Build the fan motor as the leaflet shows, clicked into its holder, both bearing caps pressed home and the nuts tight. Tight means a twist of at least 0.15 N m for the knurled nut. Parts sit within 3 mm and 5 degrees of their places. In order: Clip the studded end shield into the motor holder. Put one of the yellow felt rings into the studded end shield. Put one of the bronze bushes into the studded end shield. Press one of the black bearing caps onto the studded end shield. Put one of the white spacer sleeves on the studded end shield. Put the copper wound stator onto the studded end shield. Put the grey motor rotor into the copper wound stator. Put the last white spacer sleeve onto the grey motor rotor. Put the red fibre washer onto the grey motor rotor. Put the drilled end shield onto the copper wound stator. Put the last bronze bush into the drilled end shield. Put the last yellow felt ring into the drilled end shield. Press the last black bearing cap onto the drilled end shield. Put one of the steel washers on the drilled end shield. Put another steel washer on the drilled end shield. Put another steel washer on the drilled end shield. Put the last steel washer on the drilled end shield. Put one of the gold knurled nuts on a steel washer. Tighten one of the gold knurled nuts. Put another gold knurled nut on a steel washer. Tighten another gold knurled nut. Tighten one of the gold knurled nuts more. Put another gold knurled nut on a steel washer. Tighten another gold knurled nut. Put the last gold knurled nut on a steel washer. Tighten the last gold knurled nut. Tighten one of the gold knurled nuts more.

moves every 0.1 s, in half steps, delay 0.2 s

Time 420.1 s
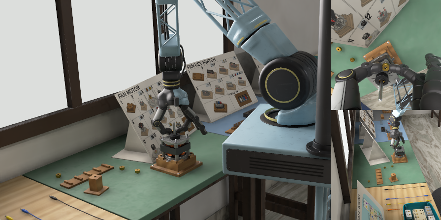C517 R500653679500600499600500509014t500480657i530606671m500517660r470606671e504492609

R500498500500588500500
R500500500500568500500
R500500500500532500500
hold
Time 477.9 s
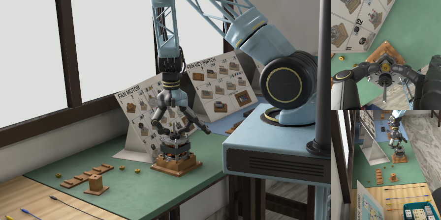C517 R500653679500600500598500521026t500474658i530621660m500523660r470624657e504492610

R500498500500432500500i500503497
R500498500500468500500
hold
hold
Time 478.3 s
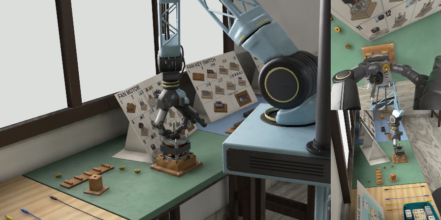C517 R500653679500600500577500564026t500474658i530625657m500523660r470625657e510489614

hold
Rt500502500m500498500
Rt500505500m500495500
Rm500495500
Rt500504500m500495500
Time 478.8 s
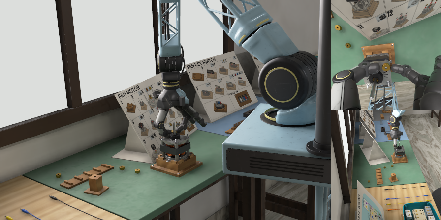C517 R500653679500600500577500564024t500475658i530625657m500522660r470625657e510489614

Rt500503500m500500499
Rt500503500
Rt500500499i500499501m500496498r500499501
Rt500502498i500493506m500492497r500494505
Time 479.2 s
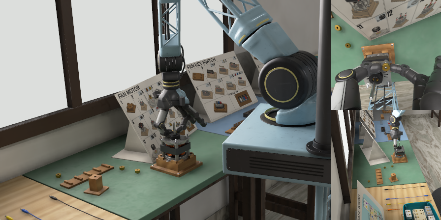C517 R500653679500600500577500564017t500479658i530625657m500520660r470625657e510489614

R500502500500506500500t500503497m500489496r500493506
R500500500500536500500i500492506r500492506
R499500498500570500500t500504499i500492506m500491497r500492506
R499500498500586500500t500504499i500492506r500492506
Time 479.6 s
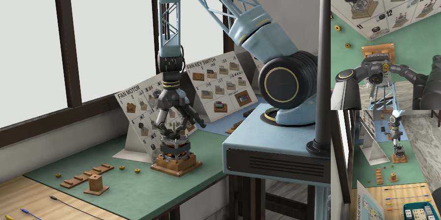C517 R500653679500600500580500560012t500480657i530619662m500516659r470619662e509490613

R498500501500588500500i500492505r500492505
R500500500500588500500t500504499i500492505m500491497r500492505
R498502501500588500500t500504499i500492505r500492505
R499502503502588499500i500492505r500492505
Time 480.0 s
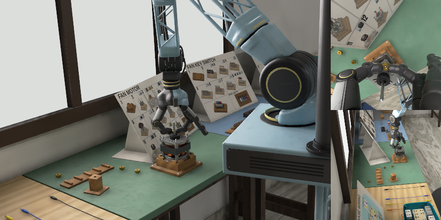C517 R500653679500600499600500501008t500482656i530609669m500514658r470609669e501493608

R501502502502584499500t500505498i500492504m500491496r500492504
R501502502500552500500i500494503
R501502502500518500500i500495502r500496502
Ri500496502r500496502
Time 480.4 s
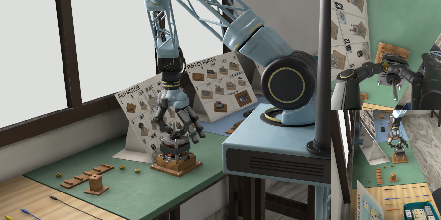C517 R500653679499600500582501443008t500482657i530599674m500513659r470599674e494497603

Rr500497501
Rt500503499i500499500m500494497r500499500
Rt500501499i500501499m500498499r500501499
Rt500499500i500502499m500500501r500502499
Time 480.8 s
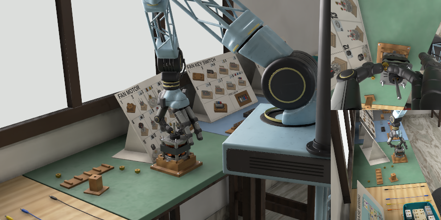C517 R500653679499600501580501441008t500482656i530595676m500514659r470595676e494497603

Rm500501500
Rt500499500
Rt500499500m500501499r500501500
Rt500497500m500502500
Rt500492500i500509495m500508500r500509495
Rt500491501i500518490m500509500r500517490
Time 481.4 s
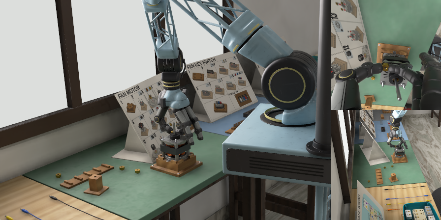C517 R500653679499600500580501441012t500480656i530597675m500516659r470597675e494497603

Rt500494501i500520488m500506500r500519488
Rt500499501i500515489m500502501r500517488
Ri500510492r500511492
R500500500500494500500i500507494r500507494
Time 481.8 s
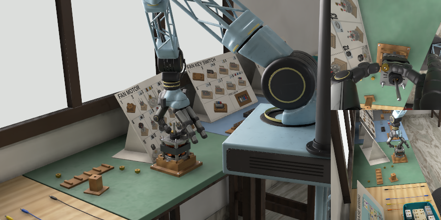C517 R500653679499600500581501441027t500473657i530617663m500524659r470617663e494497603

R500500500500464500500
R500498500500430500500i500502498r500501499
R503498501500414500500r500505496
R500500500500412500500r500505496e531484521
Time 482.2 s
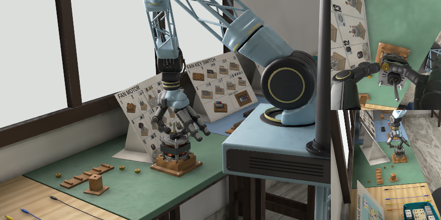C517 R500653679500600500593500464026t500474658i530624658m500524660r470620661e497495605

R500500500500414500500e530486522
R500500500500414500500e536482525
R500498500500412500500
R500500500500418500500
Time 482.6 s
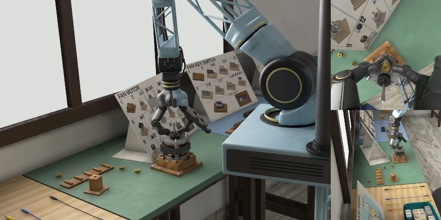C517 R500653679500600500596500529026t500474658i530624657m500523660r470624658e505491610

R500500500500450500500
hold
hold
R499500498
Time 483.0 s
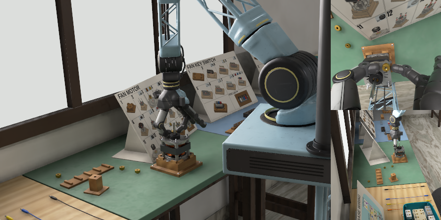C517 R500653679500600500577500564026t500474658i530624657m500523660r470623658e509489613

hold
R500500500500500500500
Rt500502500m500498500
Rt500505500m500495500
Rm500495500
Rt500504500m500495500
